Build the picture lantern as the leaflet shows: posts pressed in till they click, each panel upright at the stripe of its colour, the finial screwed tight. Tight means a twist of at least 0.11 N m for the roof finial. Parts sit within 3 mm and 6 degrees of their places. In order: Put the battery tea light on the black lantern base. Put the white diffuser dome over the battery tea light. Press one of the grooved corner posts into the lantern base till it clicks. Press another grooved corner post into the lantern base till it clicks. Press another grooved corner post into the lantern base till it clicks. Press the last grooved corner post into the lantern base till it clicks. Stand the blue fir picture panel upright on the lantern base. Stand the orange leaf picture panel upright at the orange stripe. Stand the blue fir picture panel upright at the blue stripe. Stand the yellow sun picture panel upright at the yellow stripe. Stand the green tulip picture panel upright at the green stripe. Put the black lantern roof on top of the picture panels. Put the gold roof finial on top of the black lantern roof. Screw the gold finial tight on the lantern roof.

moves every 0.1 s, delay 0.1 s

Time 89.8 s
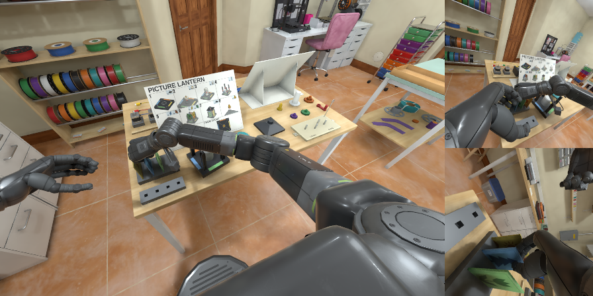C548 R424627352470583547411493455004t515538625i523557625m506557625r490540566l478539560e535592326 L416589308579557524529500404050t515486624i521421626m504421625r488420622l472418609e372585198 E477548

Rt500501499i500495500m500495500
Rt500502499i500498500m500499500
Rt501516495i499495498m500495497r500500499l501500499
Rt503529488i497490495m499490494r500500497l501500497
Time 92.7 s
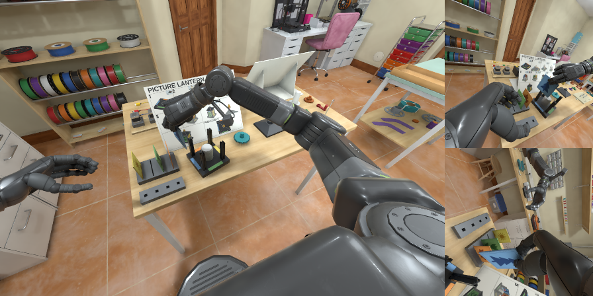C548 R467592358461583541421493439000t513543624i523554625m507555625r490543556l478542551e571578331 L416589308579557524529500404050t515486624i521421626m504421625r488420622l472418609e372585198 E477548

R532500505499497500500i497485493
R517501502
R507500501
hold
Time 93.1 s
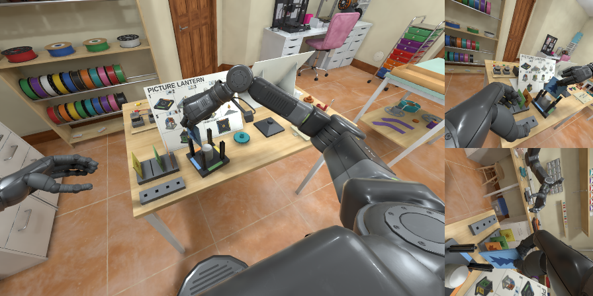C548 R475592359460583539423492437000t513542624i524553625m507555625r490543556l478542551e577578329 L415589308579557524529500404050t515486624i521421626m504421625r488420622l472418609e372585198 E477548

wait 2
Rt507533482
R501500500
R501501500
hold
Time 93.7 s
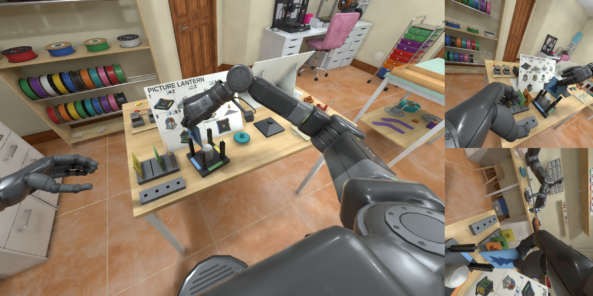C548 R475592360460583539422492437000t513542624i524553625m507555625r490543556l478542551e577578329 L415589308579557524529500404050t515486624i521421626m504421625r488420622l472418609e372585198 E477548

hold
Rt508533482m498482489
hold
R501498499500502500500
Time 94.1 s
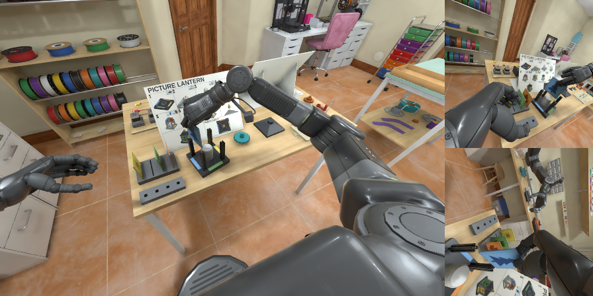C548 R475593360460583539422492437000t513542624i524553625m505555625r490543556l478542551e577578329 L416589308579557524529500404050t515486624i521421626m504421625r488420622l472418609e372585198 E477548

R501498500498504501500t509533482m500484491
R501499500497506502500
R501499500496507502500e505498499
R501499500497506501500
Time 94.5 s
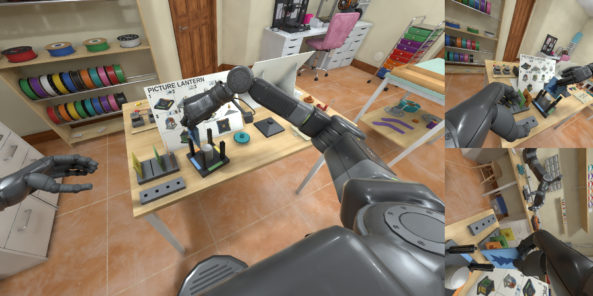C548 R475592360461584539419489442000t514542624i524554625m506555625r490543556l478542551e578578328 L416589308579557524529500404050t515486624i521421626m504421625r488420622l472418609e372585198 E477548

R501498500498503501500
R501501499
R501503499
R501505499
